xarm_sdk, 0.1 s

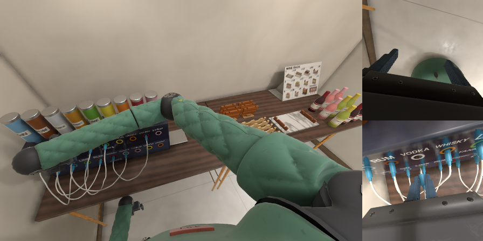R 578 383 1014, 49 2 -87, 3 -100 0, 13. L 440 243 428, 0 0 -100, 0 -100 0, 110. Base. Camera 137 -17 1610, 66 -20 -72, -28 -96 0
right.set_servo_cartesian([578.3, 383.4, 1014.4, -179.8, -29.6, 1.6])
right.set_gripper_position(98)
left.set_servo_cartesian([439.5, 243.4, 428.4, 180.0, 0.1, 0.0])
left.set_gripper_position(850)
base.move(0.0, 0.0, 0.0)

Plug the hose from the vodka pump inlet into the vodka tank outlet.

right.set_servo_cartesian([591.1, 387.5, 1003.0, -179.9, -29.7, 0.6])
right.set_gripper_position(0)
left.set_servo_cartesian([439.5, 243.4, 428.4, 180.1, 0.1, 0.0])
